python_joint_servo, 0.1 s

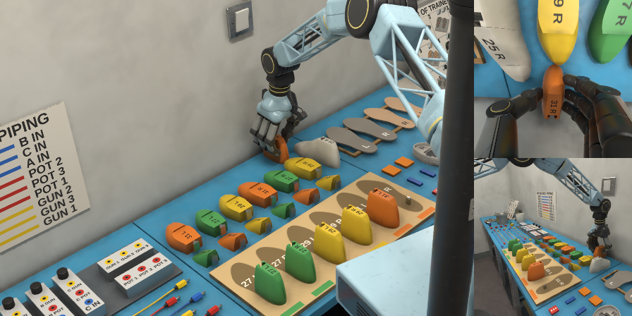R joints 15 67 20 62 -21 46 -98, 957 -74 58, 14 3 -99, -23 97 0, 35, tips 0 -28 175, 30 25 177, 0 30 178, -30 29 178. Torso joints 530. Camera -557 700 1067, 78 -33 -53, -44 -89 -9
arm.servo_j([0.265, 1.166, 0.341, 1.089, -0.366, 0.805, -1.711])
arm.gripper.move(0.035)
arm.move_thumb(0.000, -0.028, 0.175)
arm.move_index(0.030, 0.025, 0.177)
arm.move_middle(0.000, 0.030, 0.178)
arm.move_ring(-0.030, 0.029, 0.178)
torso.move(0.530)

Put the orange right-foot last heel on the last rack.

arm.servo_j([0.266, 1.150, 0.342, 1.101, -0.365, 0.809, -1.709])
arm.gripper.move(0.020)
arm.move_thumb(0.000, -0.009, 0.168)
arm.move_index(0.030, 0.016, 0.174)
arm.move_middle(0.000, 0.015, 0.174)
arm.move_ring(-0.030, 0.015, 0.174)
